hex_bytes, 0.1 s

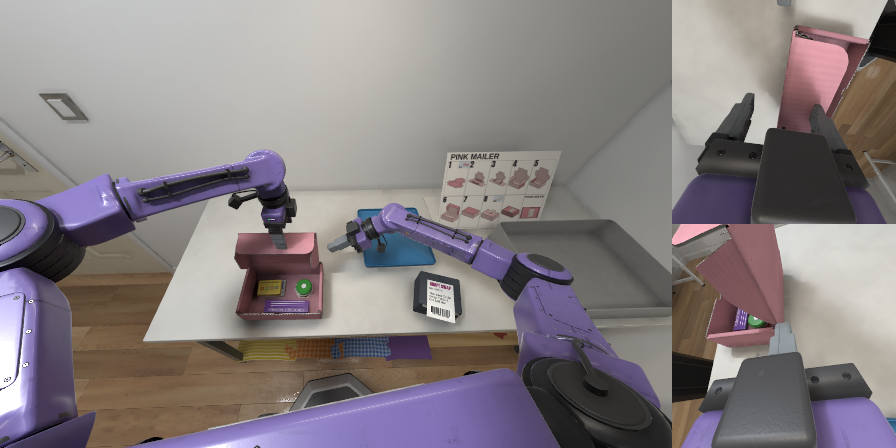R -12 603 400, -85 51 -14, -11 9 99, 0. L -144 492 378, 0 100 0, -1 0 -100, 80. Base. Head -9 50. Camera 727, 0 77 64, 100 0 0

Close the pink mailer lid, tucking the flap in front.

7AB7FA90D8067F47F4FFF7F7819811800800800257800800800800800
